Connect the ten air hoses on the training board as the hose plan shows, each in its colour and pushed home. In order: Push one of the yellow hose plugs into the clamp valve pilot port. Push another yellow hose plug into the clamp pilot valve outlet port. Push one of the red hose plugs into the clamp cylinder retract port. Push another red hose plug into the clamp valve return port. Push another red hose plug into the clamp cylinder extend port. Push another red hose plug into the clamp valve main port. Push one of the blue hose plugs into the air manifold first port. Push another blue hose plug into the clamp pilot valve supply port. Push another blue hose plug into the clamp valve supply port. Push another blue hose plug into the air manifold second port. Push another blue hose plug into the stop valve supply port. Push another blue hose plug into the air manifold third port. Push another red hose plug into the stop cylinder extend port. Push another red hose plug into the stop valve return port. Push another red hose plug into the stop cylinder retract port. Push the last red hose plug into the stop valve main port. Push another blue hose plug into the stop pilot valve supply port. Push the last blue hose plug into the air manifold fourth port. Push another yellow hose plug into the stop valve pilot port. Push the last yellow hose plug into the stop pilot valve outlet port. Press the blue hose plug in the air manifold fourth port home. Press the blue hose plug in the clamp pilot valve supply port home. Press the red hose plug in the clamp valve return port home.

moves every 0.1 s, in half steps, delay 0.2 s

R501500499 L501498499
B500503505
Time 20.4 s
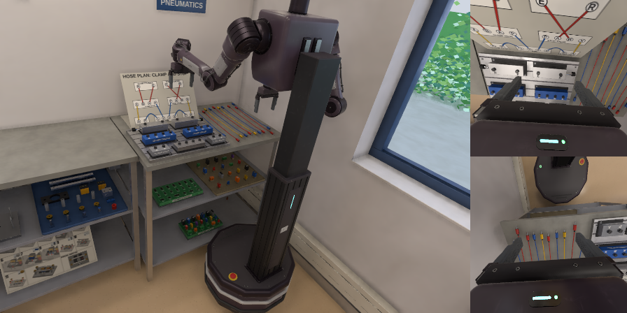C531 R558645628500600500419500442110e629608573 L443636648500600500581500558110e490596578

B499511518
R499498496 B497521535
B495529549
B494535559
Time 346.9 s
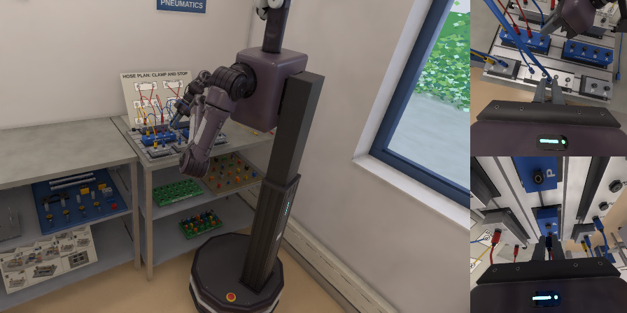C531 R439668596452582469554500416013e545625633 L471661572460582541572500570011e482644473

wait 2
R500504497
R499508496
R499508496
R499508496
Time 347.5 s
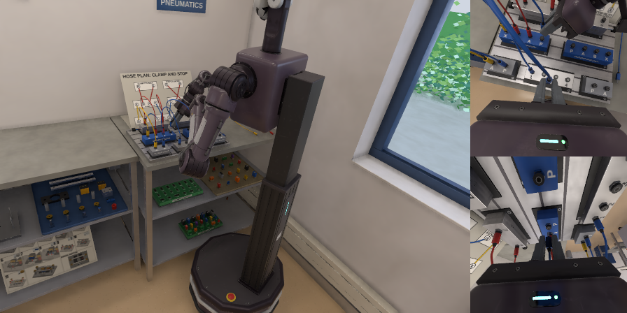C531 R439668596452582469554500416013e545626633 L471662572460582541572500570011e482644473

R502506496
R503502497
R501502499
R501504499
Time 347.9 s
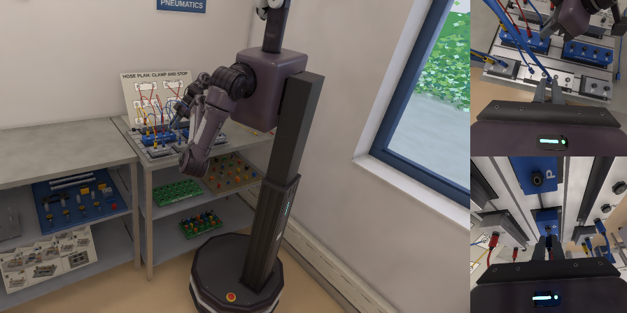C531 R438670596452582469554500416013e545626632 L471662572460582541572500570011e482644473

R501506499
R501506499
R501506499
R503504497
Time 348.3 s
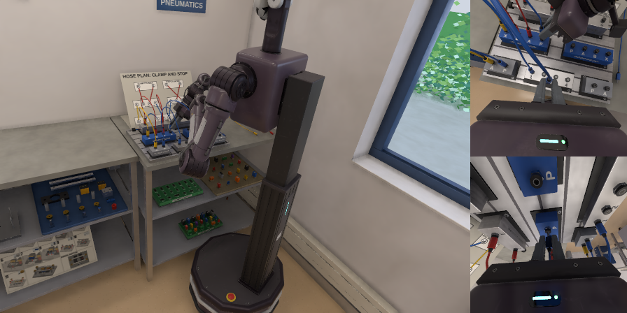C531 R438671596452582469555500416013e545626632 L471662572460582541572500570011e482644473

R501506499
R501508499
R500508500
R500510500
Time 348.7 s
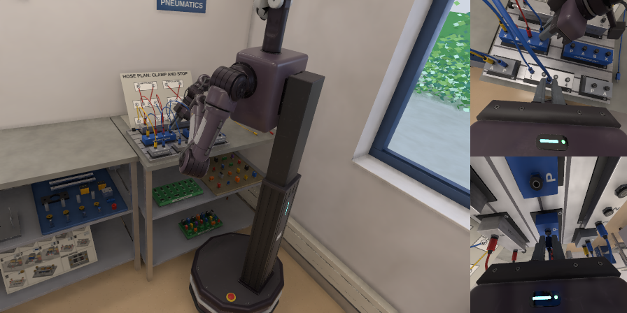C531 R438672596452582469554500416013e545627632 L471661572460582541572500570011e482644473

R500508500
R501498499
hold
hold
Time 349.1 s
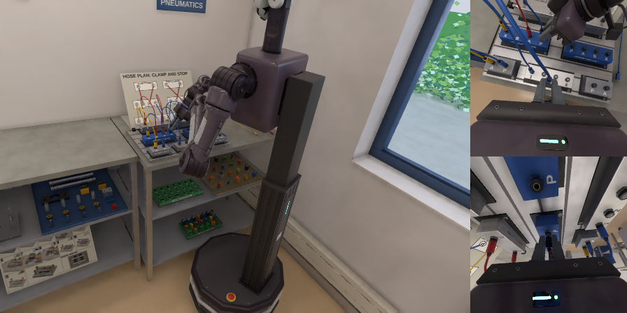C531 R438673596452582468555500416013e545627632 L471661572460582541572500570011e482644473

hold
hold
hold
R500498500
R500502500
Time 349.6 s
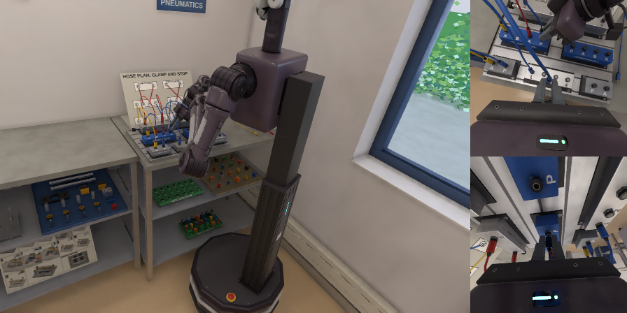C531 R438673596452582469554500416013e545627632 L471662572460582541572500570011e482644473

R500506500
R501510499
R503516500
R501518499
R501520499
